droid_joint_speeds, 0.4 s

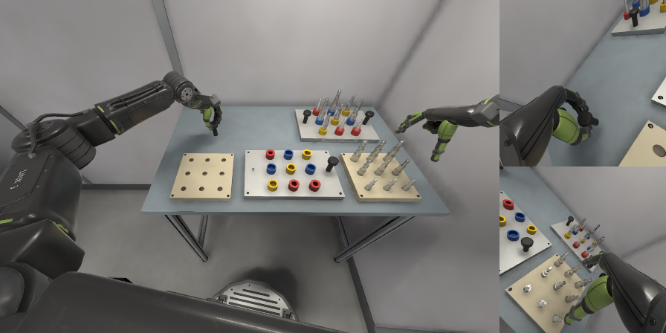R joints 63 60 -41 84 79 -76 -10, 558 -381 192, 0 0 -100, 91 42 0, 96, tips 15 -12 123, 24 105 124, 6 106 125, -10 40 66, -22 39 60. L joints 78 44 -79 75 68 -55 21, 645 258 101, 1 0 -100, -98 22 -1, 27, tips 15 -25 124, 24 -66 125, 6 -68 125, -10 -40 62, -21 -39 56. Torso joints 436. Base. Camera 99 14 550, 62 12 -77, 18 -98 0

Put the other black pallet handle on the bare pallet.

[0.00, 0.00, 0.00, -0.01, 0.00, 0.00, 0.00, 0.00, 0.000, 0.000, 0.000, 0.000, 0.000, 0.000, 0.000, 0.000, 0.000, 0.000, 0.000, 0.000, 0.000, 0.000, 0.000, 0.05, -0.10, -0.11, 0.84, -0.71, -0.69, 1.59, 0.88, 0.000, 0.000, 0.000, 0.000, 0.000, 0.000, 0.000, 0.000, 0.000, 0.000, 0.000, -0.006, -0.001, 0.000, -0.003, 0.000, 0.000, 0.000, 0.000]
